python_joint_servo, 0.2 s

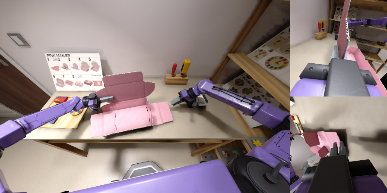R joints 76 79 91 104 -38 -67 30, 484 -275 76, 13 65 -75, 1 -75 -66, 9. L joints 87 55 66 87 39 -72 -103, 531 124 165, 3 -100 5, -100 -3 -1, 7. Torso joints 708. Base. Camera 126 -14 620, 63 -11 -77, -17 -99 0
right.servo_j([1.323, 1.384, 1.587, 1.821, -0.662, -1.172, 0.524])
right.gripper.move(0.009)
left.servo_j([1.519, 0.962, 1.157, 1.522, 0.685, -1.262, -1.795])
left.gripper.move(0.007)
torso.move(0.708)
base.move(0.000, 0.000, 0.000)

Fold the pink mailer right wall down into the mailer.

right.servo_j([1.268, 1.369, 1.562, 1.758, -0.595, -1.120, 0.386])
left.servo_j([1.524, 0.969, 1.160, 1.532, 0.688, -1.261, -1.792])
left.gripper.move(0.000)
